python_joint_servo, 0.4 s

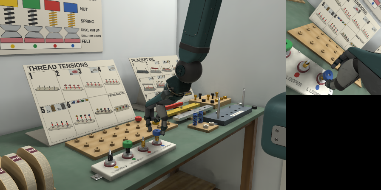R joints 1 38 127 -23 0, 543 6 62, 2 0 -100, 100 -2 2, 22, tips 9 20 124, 15 70 125, 6 44 74. Torso joints 675. Camera -18 574 341, 72 -66 -20, -67 -74 0
arm.servo_j([0.016, 0.671, 2.215, -0.408, -0.001])
arm.gripper.move(0.022)
arm.move_thumb(0.009, 0.020, 0.124)
arm.move_index(0.015, 0.070, 0.125)
arm.move_middle(0.006, 0.044, 0.074)
torso.move(0.675)

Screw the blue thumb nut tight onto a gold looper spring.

arm.servo_j([-0.012, 0.667, 2.243, -0.439, -0.061])
arm.gripper.move(0.015)
arm.move_thumb(0.020, 0.027, 0.124)
